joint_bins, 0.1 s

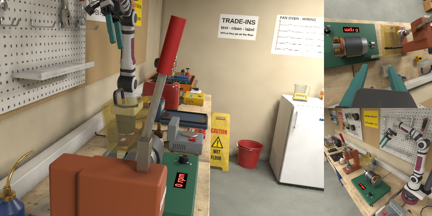R joints 92 -1 73 -130 -98 129, 67 -389 497, 32 -43 -84, -24 -90 37, 40. Camera 375 -1343 545, -14 96 -25, 98 16 7

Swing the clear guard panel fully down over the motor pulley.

127 128 139 129 154 116 127
